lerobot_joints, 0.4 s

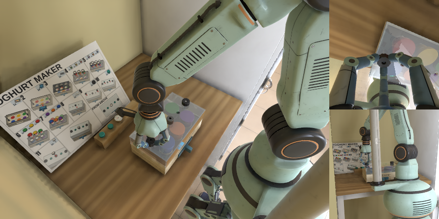R joints -32 5 127 -7 41 136, 293 187 966, 0 0 -100, -16 -99 0, 23, tips 0 -20 145, 17 9 144, -17 8 145. Torso joints 255. Base. Camera 85 437 1527, 34 -53 -78, -81 -59 4
{"j1.pos": -31.7, "j2.pos": 5.2, "j3.pos": 126.7, "j4.pos": -7.1, "j5.pos": 40.7, "j6.pos": 136.0, "grip.pos": 16, "thumb_x.pos": 0.0, "thumb_y.pos": -19.9, "thumb_z.pos": 144.9, "index_x.pos": 16.7, "index_y.pos": 8.9, "index_z.pos": 144.4, "middle_x.pos": -17.0, "middle_y.pos": 8.5, "middle_z.pos": 144.5, "t1.pos": 255.0, "forward.pos": 0.0, "left.pos": 0.0, "turn_left.pos": 0.0}

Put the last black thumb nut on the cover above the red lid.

{"j1.pos": -31.7, "j2.pos": 5.0, "j3.pos": 127.0, "j4.pos": -7.6, "j5.pos": 40.3, "j6.pos": 163.2, "grip.pos": 5, "thumb_x.pos": 0.0, "thumb_y.pos": 0.3, "thumb_z.pos": 133.9, "index_x.pos": -8.1, "index_y.pos": -2.3, "index_z.pos": 129.4, "middle_x.pos": 7.2, "middle_y.pos": -6.3, "middle_z.pos": 128.4, "t1.pos": 255.0, "forward.pos": -0.1, "left.pos": 0.0, "turn_left.pos": 0.0}
